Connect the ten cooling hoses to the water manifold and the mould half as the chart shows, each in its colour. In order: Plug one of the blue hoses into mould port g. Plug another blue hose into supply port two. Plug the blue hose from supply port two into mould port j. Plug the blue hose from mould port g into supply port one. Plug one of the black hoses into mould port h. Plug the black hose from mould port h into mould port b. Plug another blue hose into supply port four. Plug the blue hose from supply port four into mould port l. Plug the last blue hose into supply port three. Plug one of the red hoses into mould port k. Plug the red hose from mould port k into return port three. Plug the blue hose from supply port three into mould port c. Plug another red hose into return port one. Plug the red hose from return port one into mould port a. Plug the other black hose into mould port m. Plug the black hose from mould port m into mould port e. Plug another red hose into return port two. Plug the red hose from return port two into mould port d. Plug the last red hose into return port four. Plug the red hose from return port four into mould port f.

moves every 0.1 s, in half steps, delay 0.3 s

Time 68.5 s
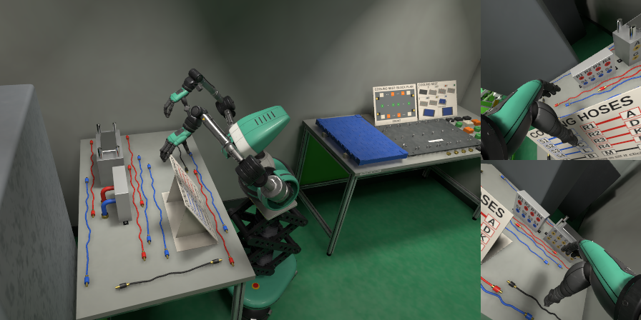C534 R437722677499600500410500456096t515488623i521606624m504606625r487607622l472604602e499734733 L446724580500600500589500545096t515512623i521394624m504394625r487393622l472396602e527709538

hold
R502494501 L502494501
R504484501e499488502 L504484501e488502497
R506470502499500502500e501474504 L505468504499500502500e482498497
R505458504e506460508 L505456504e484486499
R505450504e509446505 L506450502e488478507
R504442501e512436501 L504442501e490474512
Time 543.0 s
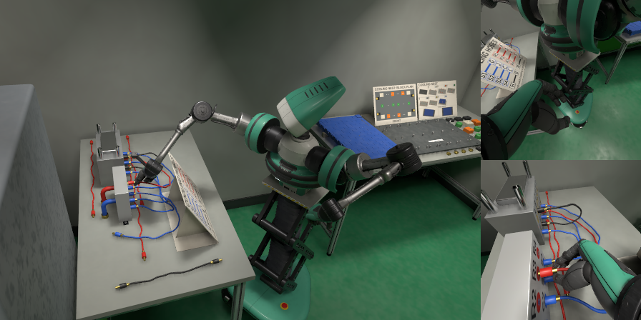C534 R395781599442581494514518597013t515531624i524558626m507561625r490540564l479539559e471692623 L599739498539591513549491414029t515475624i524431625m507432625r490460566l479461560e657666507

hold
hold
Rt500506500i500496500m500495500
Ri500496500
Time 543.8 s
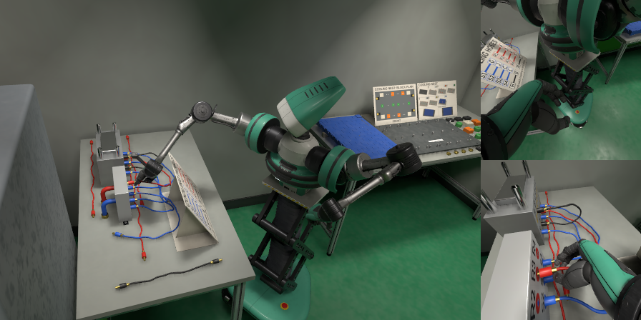C534 R395781599441581494514518597010t515534625i524560625m507559626r490541566l478539560e471692623 L600739498539591513549491413029t515475624i524431625m507432625r490460566l479461560e657666507

Ri500495500
Rt500502500i500497500m500499500
Rt501506499i499499499m499498499l501500499
Rt501508498i499499498m499498498r500500497l501500497
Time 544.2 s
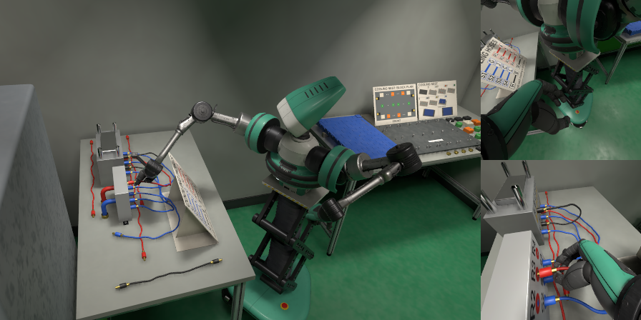C534 R395781599441581494514518597005t515533624i524554626m507552626r490541566l478539560e471692623 L600739498539591513549491413029t515475624i524431625m507432625r490460566l479461560e657666507

hold
Rt501507498i499497499m500498499
R498498500r500500497l500500498
R492498499l500500498
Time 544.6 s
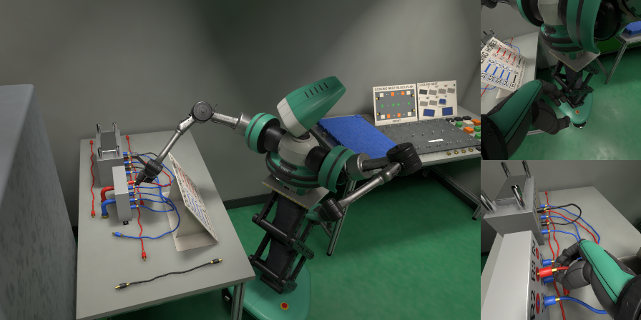C534 R395781599441581494514518597001t514536624i524554625m506550624r490541563l479539557e471692623 L600739498539591513549491413029t515475624i524431625m507432625r490460566l479461560e657666507

R486498498r500500497l500500498
R482500498t502505499i499496499m500499500l500501498
R482498498t503506499r499501498l500501498
R484496496t504507498i499496499m500497499r499501498l500501498
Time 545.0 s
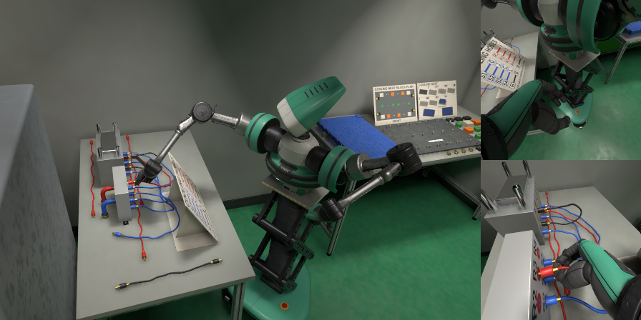C534 R394781599442581494514518597000t513538623i523553625m506549624r491540561l479539555e471693622 L600739498539591513549491413029t515475624i524431625m507432625r490460566l479461560e657666507

R487494494t505509498i499494498m500496498r500501498l500501498
R489492492t505510497i499493497r500501498
R489490494t506511497i499492497m499494497r500501498l500501498
R488488498i498491497
